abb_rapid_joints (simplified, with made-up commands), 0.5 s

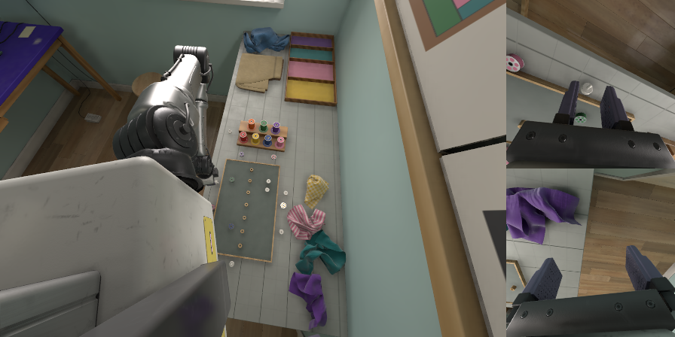R joints 16 69 -52 131 -129 79 -123, 293 -322 149, 0 0 -100, 0 -100 0, 94. L joints 27 73 -124 133 -6 -57 -80, 25 331 52, 0 -2 -100, 5 100 -2, 34. Torso joints 553. Head 79 69. Camera 171 55 816, 7 35 -93, 98 -20 0
T_ROB_R: MoveAbsJ [15.5,68.6,-52.3,130.6,-129.3,79.3,-122.9], v10, fine, tool0;
T_ROB_R: g_MoveTo 94.0;
T_ROB_L: MoveAbsJ [27.1,73.4,-123.5,132.8,-6.2,-56.8,-80.3], v10, fine, tool0;
T_ROB_L: g_MoveTo 33.8;
Set_torso [552.6];
Set_head [78.6,68.8];

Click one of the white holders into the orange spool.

T_ROB_R: MoveAbsJ [15.6,68.7,-52.3,130.8,-129.2,79.4,-122.8], v10, fine, tool0;
T_ROB_L: MoveAbsJ [27.3,73.4,-123.6,133.0,-5.9,-57.6,-92.2], v10, fine, tool0;
Set_torso [551.2];
